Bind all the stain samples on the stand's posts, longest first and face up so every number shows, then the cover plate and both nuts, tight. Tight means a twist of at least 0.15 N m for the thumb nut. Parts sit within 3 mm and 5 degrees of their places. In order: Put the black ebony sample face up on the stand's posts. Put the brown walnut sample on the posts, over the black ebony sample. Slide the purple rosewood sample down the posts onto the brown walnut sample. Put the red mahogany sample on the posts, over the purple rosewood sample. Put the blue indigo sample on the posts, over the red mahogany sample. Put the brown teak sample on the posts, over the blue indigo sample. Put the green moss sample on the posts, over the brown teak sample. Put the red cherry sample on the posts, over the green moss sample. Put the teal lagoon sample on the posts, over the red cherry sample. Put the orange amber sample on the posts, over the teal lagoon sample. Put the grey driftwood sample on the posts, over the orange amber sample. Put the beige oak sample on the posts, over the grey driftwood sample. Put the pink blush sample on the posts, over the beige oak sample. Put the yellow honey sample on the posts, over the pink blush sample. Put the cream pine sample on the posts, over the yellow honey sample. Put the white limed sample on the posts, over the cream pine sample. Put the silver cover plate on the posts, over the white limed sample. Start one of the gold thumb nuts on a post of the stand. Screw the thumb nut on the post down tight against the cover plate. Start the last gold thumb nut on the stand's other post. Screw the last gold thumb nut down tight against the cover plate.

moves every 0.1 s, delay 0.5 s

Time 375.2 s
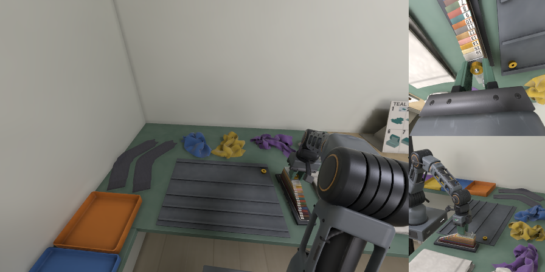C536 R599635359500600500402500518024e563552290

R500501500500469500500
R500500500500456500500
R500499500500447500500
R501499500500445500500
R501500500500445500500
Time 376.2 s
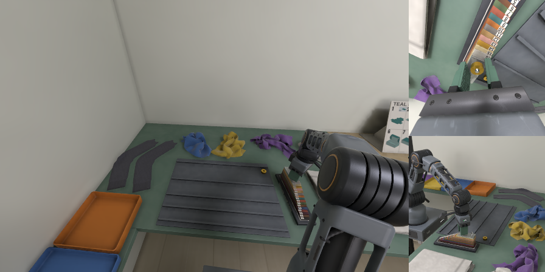C536 R599635359500600500426500432032e563552290

R500500501500444500500
R500500500500444500500
R500500499500445500500
R500500499500445500500
R500500500500445500500
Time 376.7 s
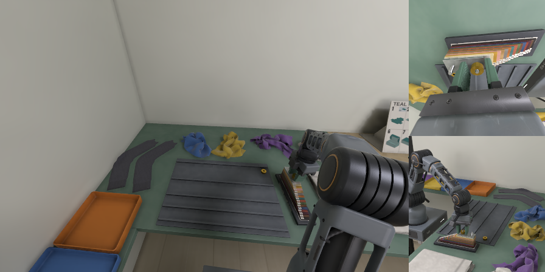C536 R599635359500600500519500402032e563552290

R500499500500445500500
R500499500500445500500
R500500500500445500500
R500500500500445500500
R500500500500444500500
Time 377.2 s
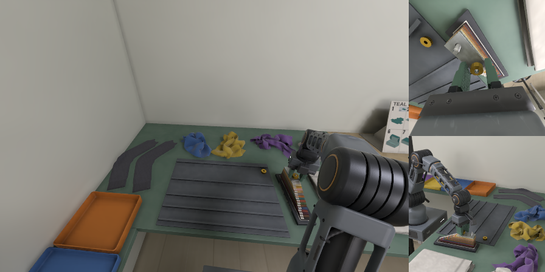C536 R599635359500600500593500464032e563552290

R500500500500444500500
R500500500500445500500
R500500500500445500500
R500500500501445500500
R500500500501444500500
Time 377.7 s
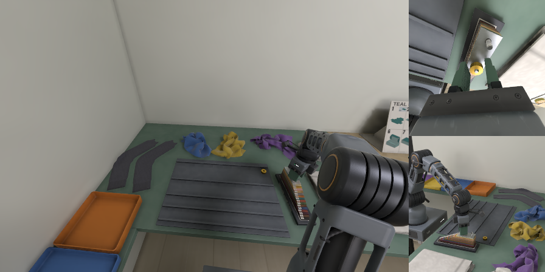C536 R599635359500600500580500560032e563552290

R500500500500444500500
R500500500500451499500
R500500500500462500500
R500500499500475500500
hold
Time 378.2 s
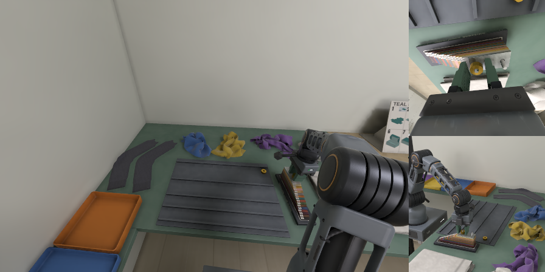C536 R599635359500600500491500600032e563552290

hold
R500499500500500500500
R500499500500500500497
R500500500
hold
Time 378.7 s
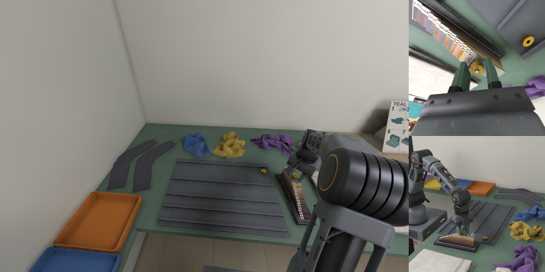C536 R599635359500600500428500570032e563552290

hold
hold
R500500500500500500497
hold
R500500500500500500497
hold
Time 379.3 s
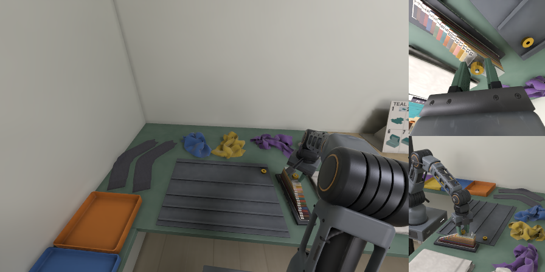C536 R599635359500600500428500570029e563552290

R500500500500500500497
hold
hold
hold
hold
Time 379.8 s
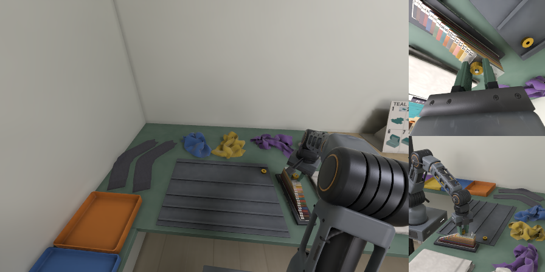C536 R599635359500600500428500570024e563552290

R500500500500512500500
R500500500500525500500
R500500499500539500500
R500500499500549500500
R501500500500554500500
R501500500500555500500
R501500500500556500500
R500500500500556500500
R500500500500556500500
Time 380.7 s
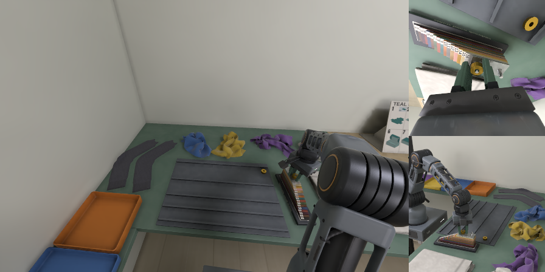C536 R599635359500600500464500593024e563552289

R499500500501555500500
R500500500500555500500
R500500500500556500500
R500500501500556500500
R500501501500555500500
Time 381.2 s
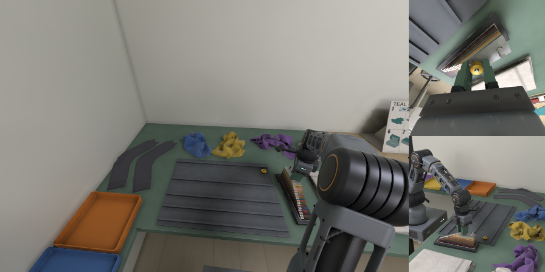C536 R599635359500600500560500580024e563552290

R500501500500556500500
R500500500500556500500
R501500499500556500500
R501500500500555500500
R501500500500555500500
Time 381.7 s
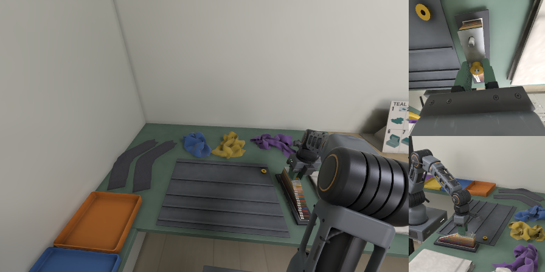C536 R599635359500600500600500492024e563552290

R500500500500556500500
R499500499500556500500
R499500500500555500500
R500500500500555500500
R500500500500556500500
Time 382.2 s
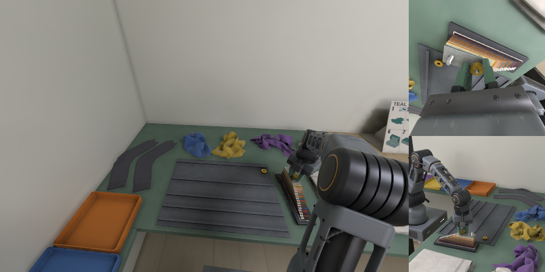C536 R599635359500600500546500411025e563552290

R500500500500556500500
R500500501500555500500
R499500500500555500500
R499500500500554500500
R499500500500545500500
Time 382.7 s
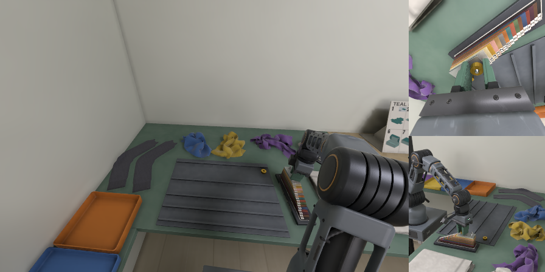C536 R599635359500600500448500414024e563552290

R499500500500533500500
R499500499500518500500
hold
hold
R499500500500500500508
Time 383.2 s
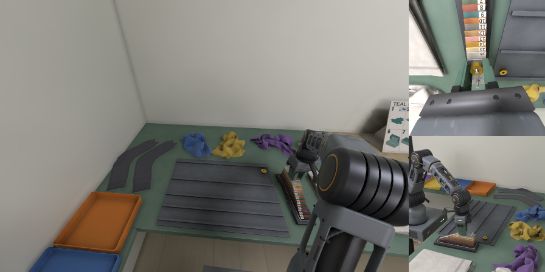C536 R599635359500600500400500496024e563552290

hold
hold
hold
R500500500500497500500
R501500500500488500500
R501500500500476500500
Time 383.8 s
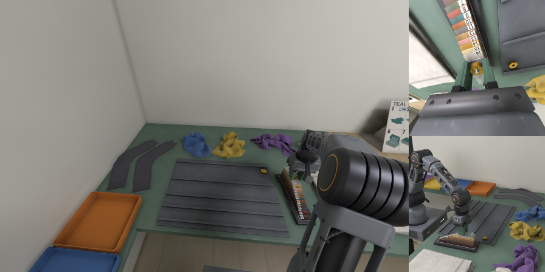C536 R599635359501600500402500519024e563552290

R500500500500462500500
R500500500500451500500
R500500500500446500500
R501500500500444500500
R500500500500444500500
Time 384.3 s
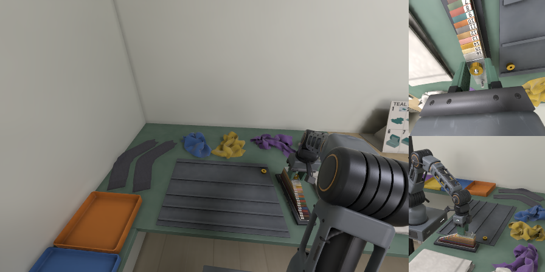C536 R599635359500600500400500507032e563552290

R500500500499445500500
R500500500499445500500
R500500500500445500500
R500500500500445500500
R501499500500444500500
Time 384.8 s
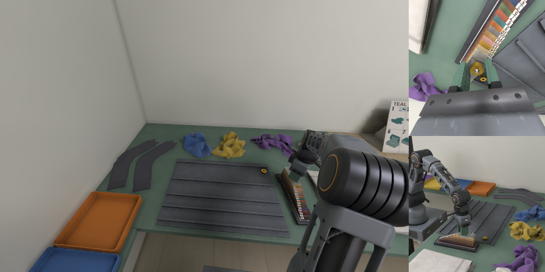C536 R599635359500600500434500425032e563552290

R501499500500444500500
R500499500500445500500
R499500500500445500500
R500501500500445500500
R500501500500445500500
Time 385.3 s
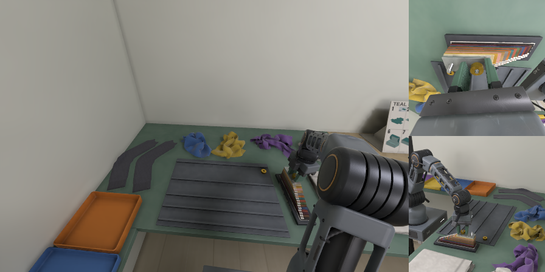C536 R599635359500600500529500404032e563552290

R500500500500445500500
R500500500500444500500
R500500500500444500500
R500500500500445500500
R500499500500445500500
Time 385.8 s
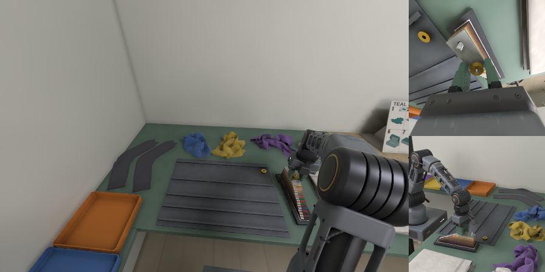C536 R599635359500600500597500474032e563552290

R500499499500445499500
R500500499500445499500
R500500500500445500500
R500500501500444500500
R500500500500445500500
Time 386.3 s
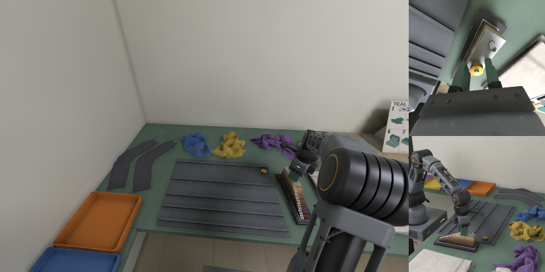C536 R599635359500600500573500568032e563552290

R500500500500446500500
R500500500500456500500
R500500500500468500500
R500500500500482500500
hold
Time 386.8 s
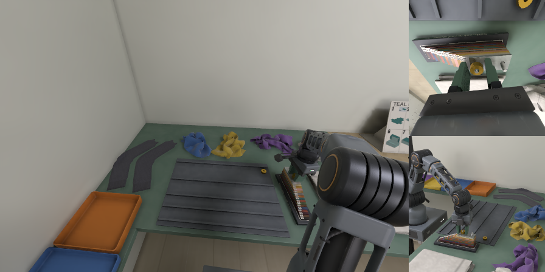C536 R599635359500600500480500598032e563552290

hold
R500499500500500500497
hold
R500500500
hold
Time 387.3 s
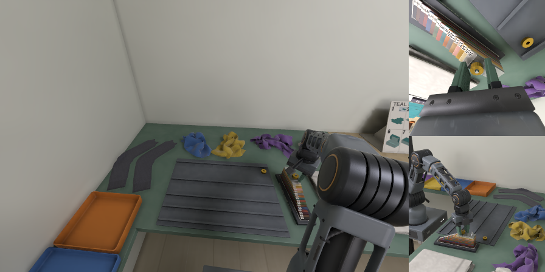C536 R599635359500600500428500569032e563552290

R500500500500501500497
hold
R500500500500500500497
hold
R500500500500500500497
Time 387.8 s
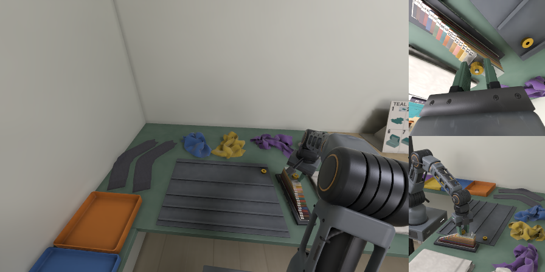C536 R599635359500600500428500569029e563552290

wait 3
R500500500500511500500
R500501500500525500500
R500501500500539500500
R500501499500550500500
R500500499500554500507
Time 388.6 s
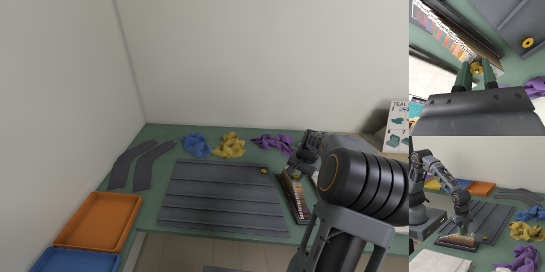C536 R599635359500600500428500570023e563552290

R500500499500555500500
R501500500500556500500
R500500500500556500500
R500500500500556500500
R500499500500555500500
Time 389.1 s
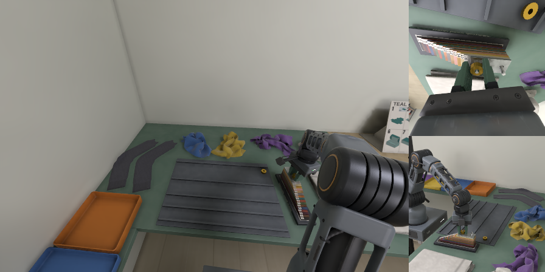C536 R599635359500600500482500598024e563552290

R500499500500555500500
R500500500501556500500
R500500500500556500500
R500500500500555500500
R500501500500556500500
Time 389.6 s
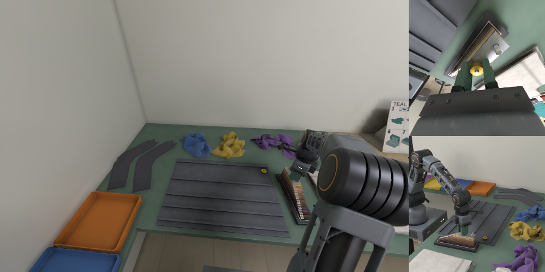C536 R599635359500600500574500567024e563552290

R500501500500556500500
R499501500500556500500
R499500499500556500500
R499500500500556500500
R500500500500556500500
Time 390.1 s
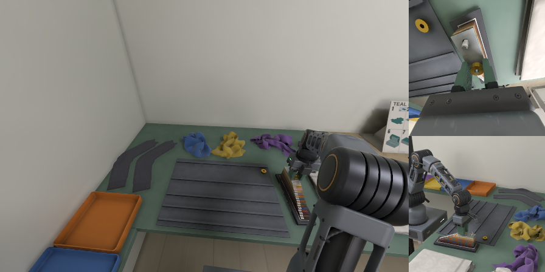C536 R599635359500600500593500463024e563552290

R500500500500555500500
R500499500500555500500
R500499500500556500500
R500500500500556500500
R500500501501556500500
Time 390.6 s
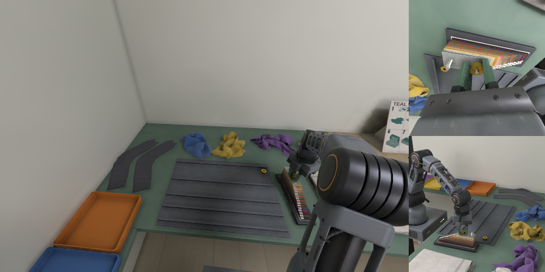C536 R599635359500600500527500404024e563552290

R500500500500555500500
R501500500500555500500
R501501500500554500500
R500500500500545500500
R500500500500533500500
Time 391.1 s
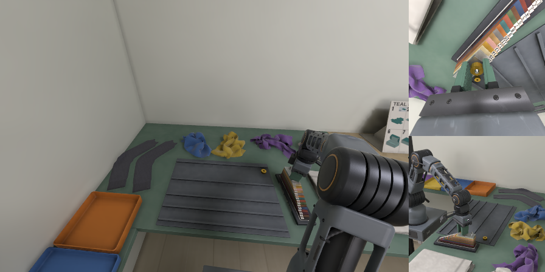C536 R599635359500600500432500427024e563552290

R500499500500518500500
hold
R500499500500501500500
hold
hold
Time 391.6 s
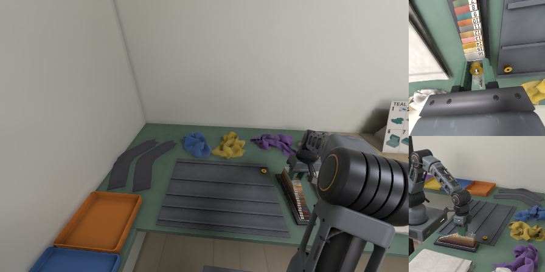C536 R599635359500600500400500508025e563552290

hold
hold
hold
hold
hold
R500498500500500500514
R500498500500500500508
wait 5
